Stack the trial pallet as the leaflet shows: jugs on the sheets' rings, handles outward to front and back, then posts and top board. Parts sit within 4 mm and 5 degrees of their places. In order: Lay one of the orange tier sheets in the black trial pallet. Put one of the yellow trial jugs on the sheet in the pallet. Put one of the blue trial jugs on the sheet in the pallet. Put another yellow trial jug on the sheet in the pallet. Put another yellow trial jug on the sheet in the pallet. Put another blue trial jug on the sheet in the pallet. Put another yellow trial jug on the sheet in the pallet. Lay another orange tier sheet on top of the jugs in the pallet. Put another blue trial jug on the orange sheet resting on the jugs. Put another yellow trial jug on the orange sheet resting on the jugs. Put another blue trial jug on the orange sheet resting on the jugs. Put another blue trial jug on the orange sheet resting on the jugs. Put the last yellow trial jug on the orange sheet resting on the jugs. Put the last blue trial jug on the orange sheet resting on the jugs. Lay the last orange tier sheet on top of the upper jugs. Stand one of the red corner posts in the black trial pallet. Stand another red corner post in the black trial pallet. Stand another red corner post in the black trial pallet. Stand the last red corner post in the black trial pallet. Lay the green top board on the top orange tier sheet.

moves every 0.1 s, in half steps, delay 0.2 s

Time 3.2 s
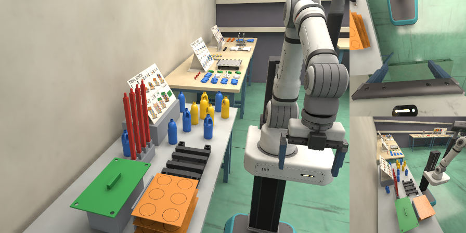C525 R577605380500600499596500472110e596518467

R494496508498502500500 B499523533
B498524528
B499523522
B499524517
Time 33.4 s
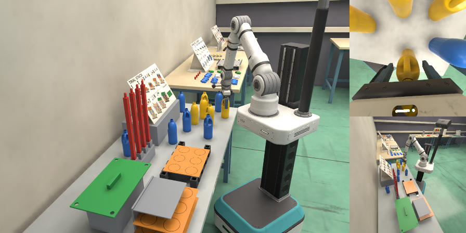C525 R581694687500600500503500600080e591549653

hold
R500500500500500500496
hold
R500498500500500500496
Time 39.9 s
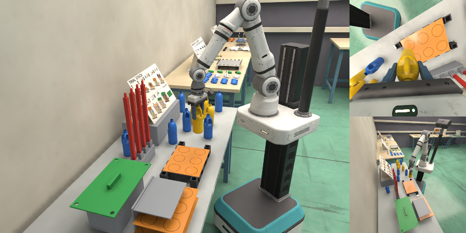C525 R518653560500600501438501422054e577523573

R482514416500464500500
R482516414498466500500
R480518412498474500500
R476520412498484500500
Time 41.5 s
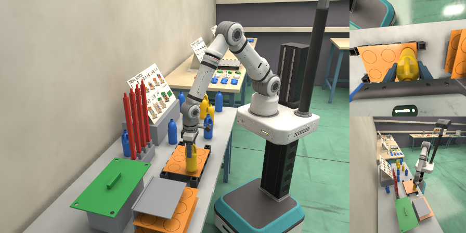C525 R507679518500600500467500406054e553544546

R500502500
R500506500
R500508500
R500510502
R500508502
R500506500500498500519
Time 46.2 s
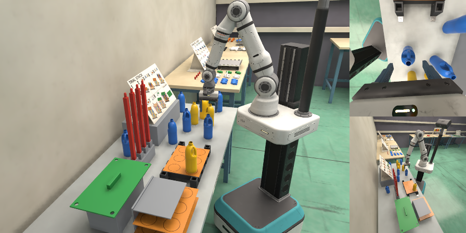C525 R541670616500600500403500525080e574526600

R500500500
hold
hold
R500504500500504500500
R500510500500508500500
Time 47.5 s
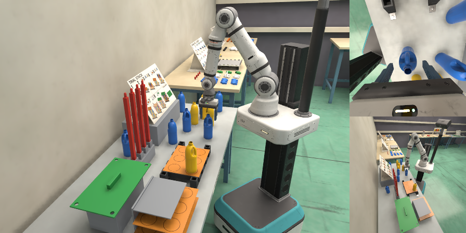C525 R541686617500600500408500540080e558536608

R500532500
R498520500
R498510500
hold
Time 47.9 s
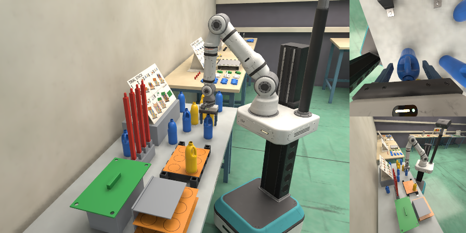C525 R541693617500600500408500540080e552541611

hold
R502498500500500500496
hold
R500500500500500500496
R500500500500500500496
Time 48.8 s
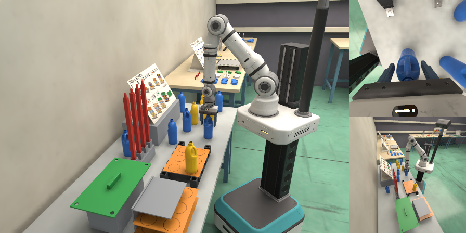C525 R541693617500600500408500540068e551542611

hold
R500498500500500500496
hold
R500500500500502500496
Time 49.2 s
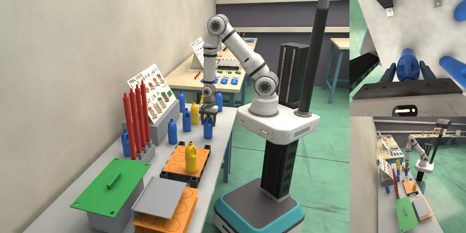C525 R541693617500600500408500540064e551543611

hold
R500500500500500500496
hold
R500500500500500500496
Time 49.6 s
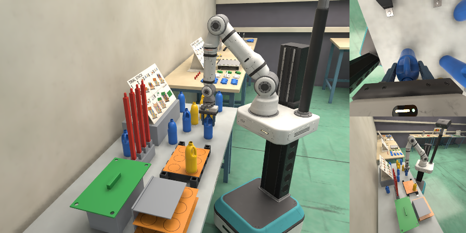C525 R541693617500600500409500541057e551542611

hold
R500500500500500500496
hold
R500500500500500500506
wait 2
R500492500
R500480500
R500464500
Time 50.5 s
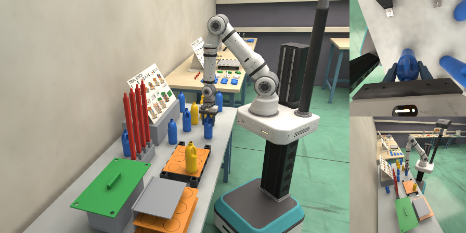C525 R541693617500600500409500541054e552542611

R500450500
R500434500500494500500
R500422500500488500500
R500416500500480500500
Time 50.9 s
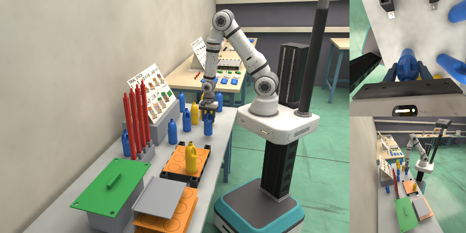C525 R541683617500600500408500539054e561534607

R502416500500470500500
R500418498500464500500
R498420494500462498500
R494422482500462498500
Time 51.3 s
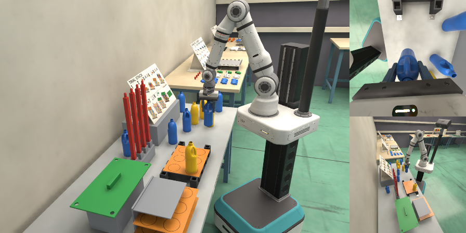C525 R541666617499600500402499521054e578524599

R492426470500462500500
R486432462500462500500
R480442456500462500500
R470462450498462500500
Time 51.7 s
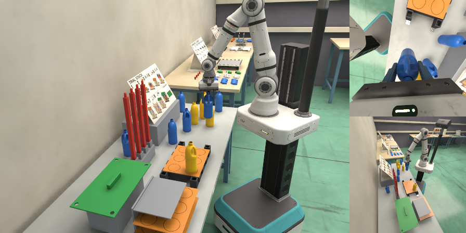C525 R540652613500600501400500497054e589519592

R464480442498462500500
R458494434498462498500
R456498432500462500500
R456502430500462500500
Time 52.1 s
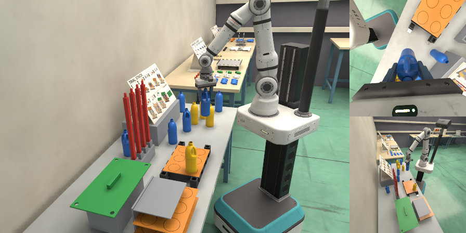C525 R533645602500600501405500470054e595518587

R458502430498462500500
R464506426498462500500
R472510424498462502500
R482514422500462502500
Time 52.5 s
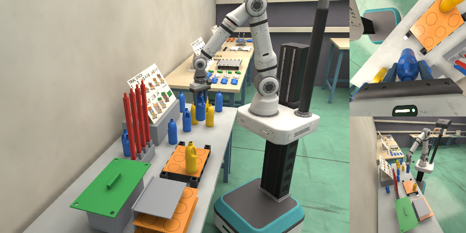C525 R524645587500600501417501445054e589519584

R488514422500462500500
R488514420498462500500
R488514418498464500500
R488516418498464500500
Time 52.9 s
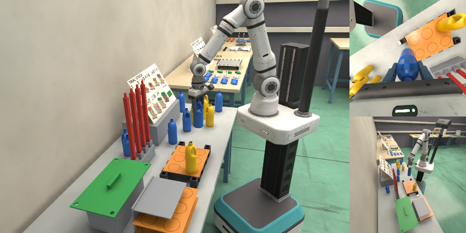C525 R520648569500600501438501422054e582521578

R488518420498462500500
R488526424498466500500
R488536426500472500500
R486554432500482500500
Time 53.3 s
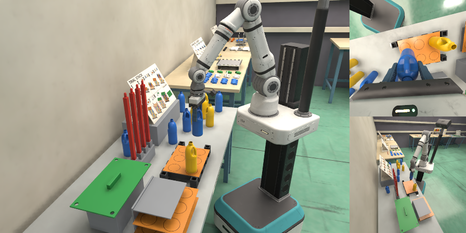C525 R517652552500600500460500408054e576524570

R484570442
R486580460498498500500
R490580478
R496570492
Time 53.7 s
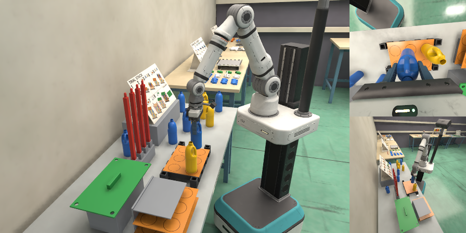C525 R515663541500600501468501405054e567529563

R500556498
R500540500
R500526500
R500512500
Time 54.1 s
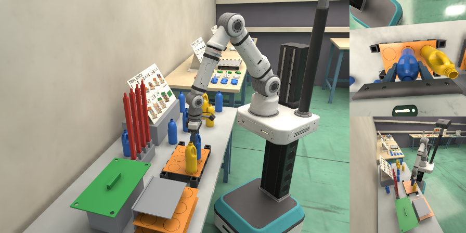C525 R514677539500600500468500405054e557537557

hold
hold
hold
R498502500
R500504500
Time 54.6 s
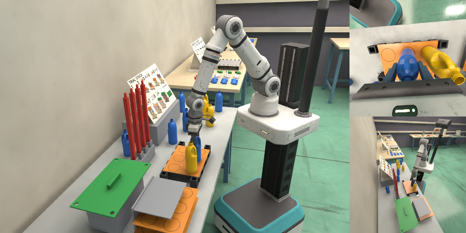C525 R514680539500600500468500405054e554539556

R500508498
R500508498
R500508498
R500508500500500500519
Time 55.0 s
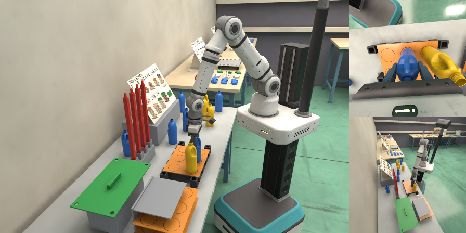C525 R514681539500600500468500405054e553540556

hold
hold
R500506500
hold
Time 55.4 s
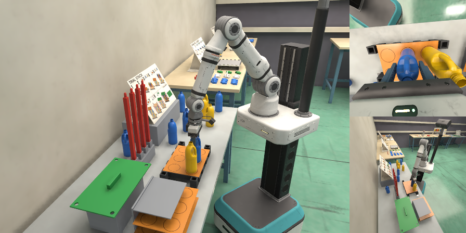C525 R514681539500600500468500405064e553540556

hold
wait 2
R500488500
R500476500
R500458500
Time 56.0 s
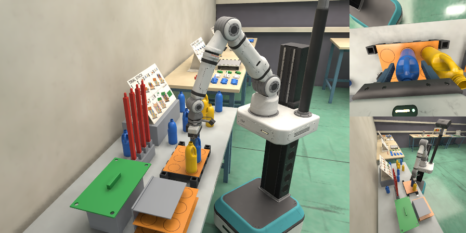C525 R514682539500600500468500405073e553540556

R502442500
R504420502
R504410508500502500500
R506426522500512500500
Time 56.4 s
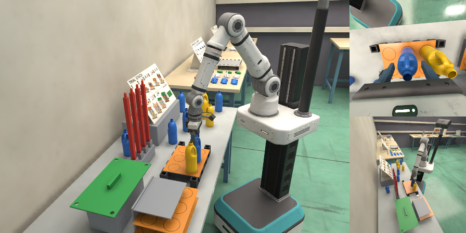C525 R514674539500600500468500405073e558536558

R510454536500522500507
R512476544500530500500
R512484546500536500500
R512488546500538500500
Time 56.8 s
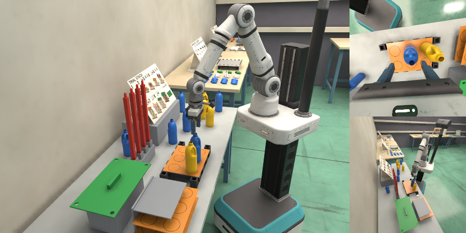C525 R515659543499600500460500408073e569528564

R512490546500538500500
R510494548502538500500
R510498548502538498500
R506500548500538500500
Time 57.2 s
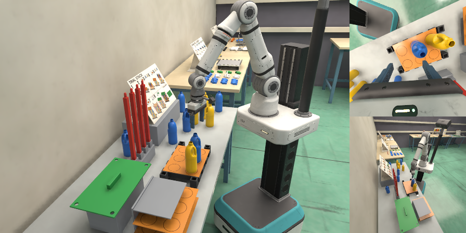C525 R518656553499600500435499424080e574524571

R506502548500538500500
R508502550500538500500
R506502548500538500500
R506502548500538500500
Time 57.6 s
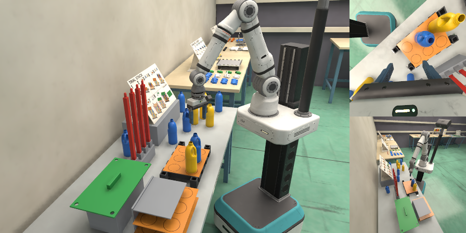C525 R519656562500600500419500442080e575524574

R506502546502538500500
R506502548502538500500
R506502548500538500500
R508502548500538500500
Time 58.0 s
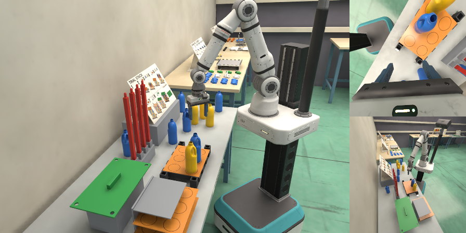C525 R521657572500600500406500466080e576523578

R508502548500538500500
R508502548502538500500
R506502550502538500500
R506502548500538500500
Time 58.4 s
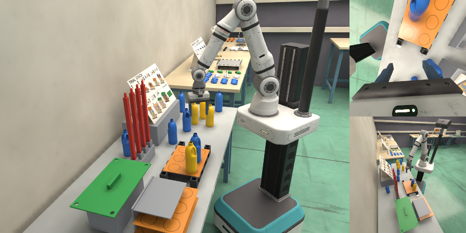C525 R523657582500600500400500493080e576523582

R506502548500538500500
R508502548500538500500
R510502548502538500500
R512502546502538500500
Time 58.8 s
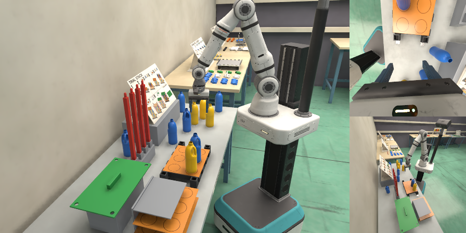C525 R524658592500600500402500521080e577523586

R514502546500538500500
R516502544500538500500
R518504544500538500500
R520506542500538500500
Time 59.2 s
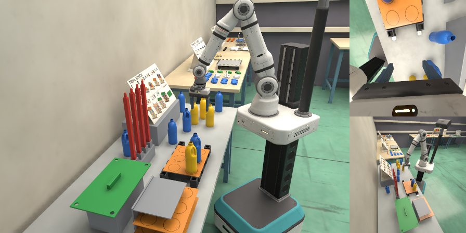C525 R527658603500600500413500550080e578523591

R520506544500540500500
R520504544502538500500
R522504544502538500500
R520506544500538500500
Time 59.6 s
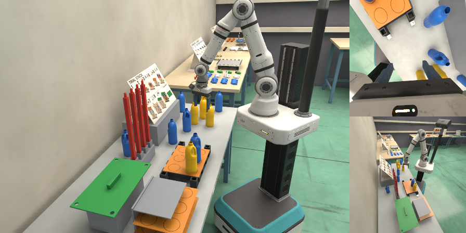C525 R531659612500600500431500572080e579523595

R518506544500538498500
R518506546500538498500
R518506544502538500500
R520506544502538500500
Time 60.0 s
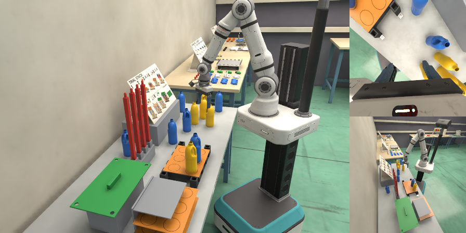C525 R535661621500600500453500588080e579523599

R520506544500538500500
R518506546500538500500
R518506546500538500500
R520504544502538500500
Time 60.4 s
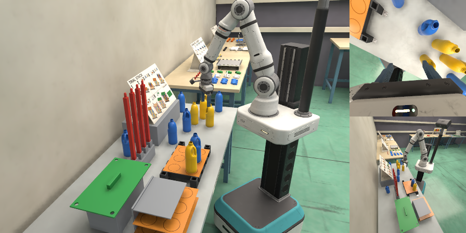C525 R538662629500600500475500597080e579524603

R520504544502538500500
R520504546500538500500
R518506546500538500500
R518508544500538498500
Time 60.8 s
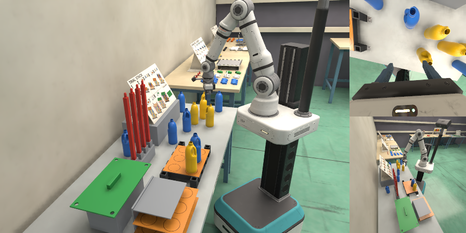C525 R542663638500600500503500600080e580525608

R516512540502538498500
R514518538502538500500
R510522536500534500500
R508520534500526500500
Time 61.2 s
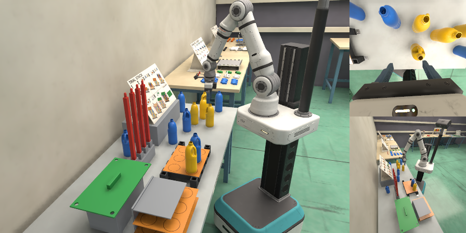C525 R546665647500600500530500595080e580527613

R508520532500518500500
R510516526500510500500
R508514520
hold
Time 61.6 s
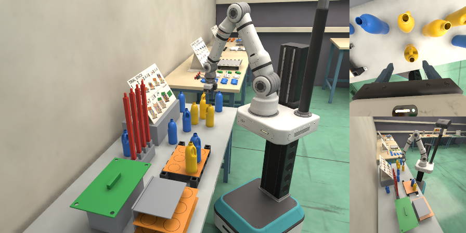C525 R548669654500600500549500587080e579530620

hold
R500500500
hold
hold
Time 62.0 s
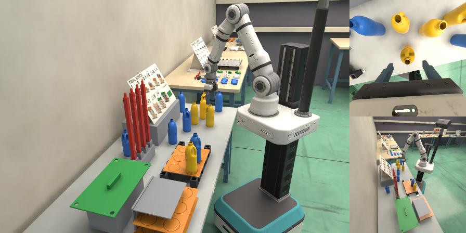C525 R549671656500600499550500587080e578531622

R500506500500498500500
R498514500500496500500
R496524502500492500500
R496534502502490500500
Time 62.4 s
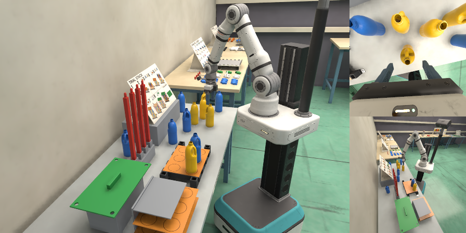C525 R549672656500600500549500587080e578531623

R498544502
R498552500500498500500
R500556500
R502554502
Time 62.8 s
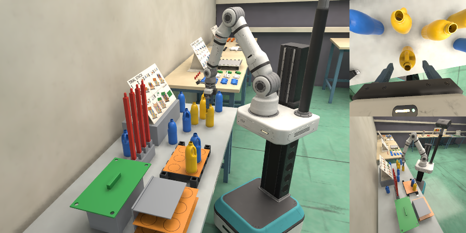C525 R548679657500600500545500589080e574535627

R502546502
R500538500
R500528498
R500518500
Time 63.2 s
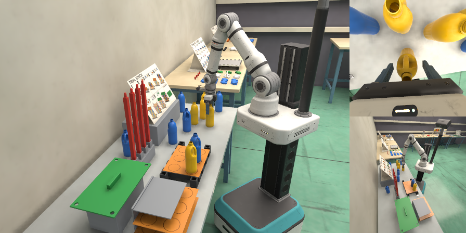C525 R548691657500600500545500589080e567544635

R500508500
hold
hold
R500500500500500500496
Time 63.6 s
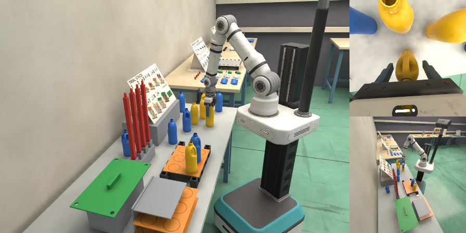C525 R548693657500600500545500589080e566546636

hold
R500500500500500500496
R500500500500500500496
R500500500500500500496
R500500500500500500496
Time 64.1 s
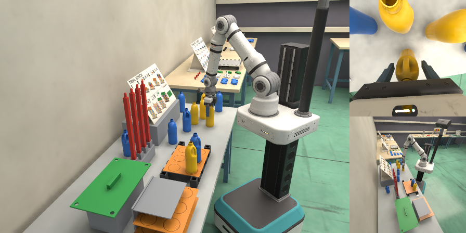C525 R548693657500600500545500589075e566546636

R500500500500500500496
R500500500500500500496
R500500500500500500496
R500498500500500500496
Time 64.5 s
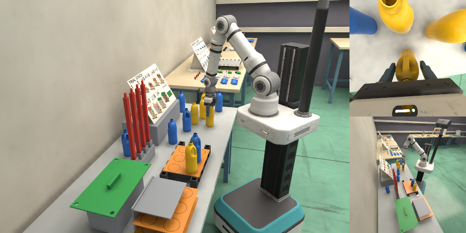C525 R548693657500600500545500589067e566546636

R500498500500500500496
R500500500500500500496
R500500500500500500496
R500500500500500500496
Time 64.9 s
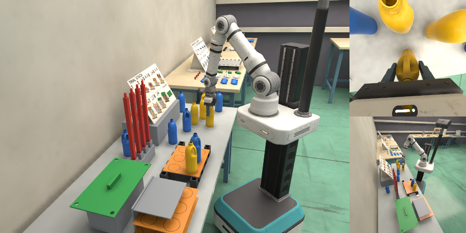C525 R548693657500600500545500589057e566546636

hold
R500500500500500500496
hold
R500500500500500500506
hold
R500500500500500500506
hold
R500496500
R500488500
R498472500
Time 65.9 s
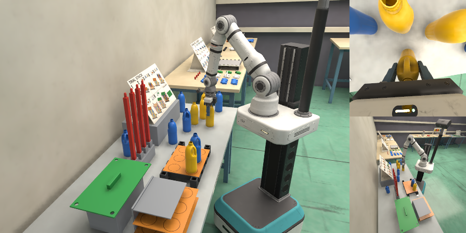C525 R548693657500600500545500589054e566546636

R498456500
R498442500500498500500
R498432500500492500500
R500432500500484500500
